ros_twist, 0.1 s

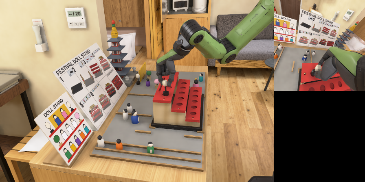R 509 -410 191, 15 10 -98, 8 -99 -9, 8, tips 15 30 124, 16 63 126, 6 43 68, -10 41 61. Base. Camera 1134 196 592, -55 -70 -45, -76 64 -7

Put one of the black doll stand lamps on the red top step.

twist: {linear: {x: 0.000, y: 0.000, z: 0.000}, angular: {x: 0.00, y: 0.00, z: 0.00}}
gripper: {position: 0.000}
thumb: {thumb_x: 0.000, thumb_y: 0.000, thumb_z: 0.000}
index: {index_x: 0.000, index_y: 0.000, index_z: 0.000}
middle: {middle_x: 0.000, middle_y: 0.000, middle_z: 0.000}
ring: {ring_x: 0.000, ring_y: 0.000, ring_z: 0.000}
cmd_vel: {linear: {x: 0.000, y: 0.000}, angular: {z: 0.00}}
